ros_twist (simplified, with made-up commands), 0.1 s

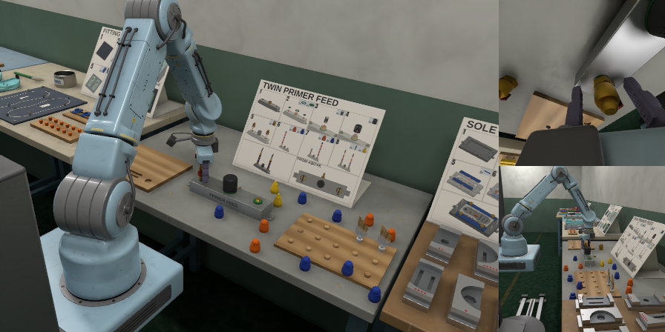R 524 113 58, 0 -1 -100, -71 -70 0, 56. Base. Camera -341 -562 662, 76 45 -47, 54 -84 7

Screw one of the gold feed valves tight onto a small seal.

twist: {linear: {x: -0.014, y: 0.015, z: 0.002}, angular: {x: 0.00, y: -0.01, z: 0.71}}
gripper: {position: 0.056}
cmd_vel: {linear: {x: 0.000, y: 0.000}, angular: {z: 0.00}}
